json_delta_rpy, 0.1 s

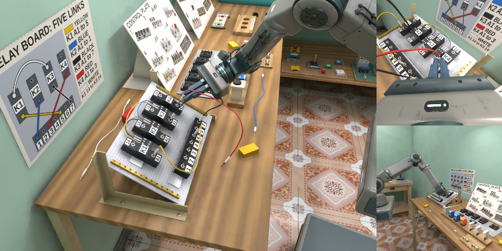R 694 104 138, 58 74 -34, 81 -47 36, 5. Base. Camera 298 831 708, 36 -68 -64, -88 -47 -1

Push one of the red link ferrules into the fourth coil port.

{"arm": {"grip": 0.00}}
